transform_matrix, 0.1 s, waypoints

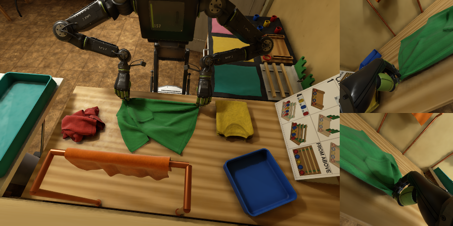R 361 -198 37, 22 0 -98, 98 0 22, 0, tips 16 43 122, 20 58 126, 5 57 125, -12 51 122, -28 53 109. L 362 202 34, 22 0 -98, -98 0 -22, 0, tips 18 -47 122, 23 -59 126, 4 -54 124, -12 -52 122, -28 -54 109. Base. Camera 907 92 812, -51 -5 -86, -10 100 0
right matrix: 0.002 0.975 0.220 0.361 1.000 -0.001 -0.004 -0.198 -0.003 0.220 -0.975 0.037; gripper: 0.000; thumb: 0.016 0.043 0.122; index: 0.020 0.058 0.126; middle: 0.005 0.057 0.125; ring: -0.012 0.051 0.122; little: -0.028 0.053 0.109
left matrix: -0.004 -0.976 0.216 0.362 -1.000 0.005 0.002 0.202 -0.003 -0.216 -0.976 0.034; gripper: 0.000; thumb: 0.018 -0.047 0.122; index: 0.023 -0.059 0.126; middle: 0.004 -0.054 0.124; ring: -0.012 -0.052 0.122; little: -0.028 -0.054 0.109
base: 0.000 0.000 0.000

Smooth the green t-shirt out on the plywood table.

right matrix: 0.002 0.978 0.210 0.339 1.000 -0.002 -0.001 -0.198 0.000 0.210 -0.978 0.029; thumb: 0.019 0.067 0.110; index: 0.020 0.040 0.119; middle: 0.004 0.050 0.122; ring: -0.012 0.052 0.122
left matrix: -0.005 -0.979 0.203 0.340 -1.000 0.005 0.002 0.200 -0.003 -0.202 -0.979 0.028; thumb: 0.019 -0.068 0.110; index: 0.020 -0.041 0.119; middle: 0.005 -0.050 0.122; ring: -0.012 -0.051 0.122
base: 0.000 0.001 0.000
